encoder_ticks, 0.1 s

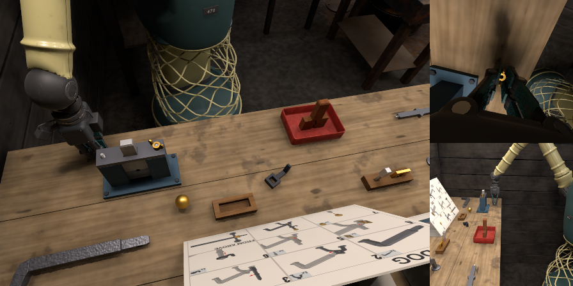R joints 152 10 -29 114 9 -37 67, 596 -520 22, 0 0 -100, -97 25 0, 12. Torso joints 432. Base. Camera 1058 -406 629, -48 25 -84, 43 90 1
3776,2163,1716,3342,2152,1623,2810,12,432,0,0,2048

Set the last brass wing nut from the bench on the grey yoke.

3783,2164,1717,3341,2145,1617,2799,0,432,0,0,2048
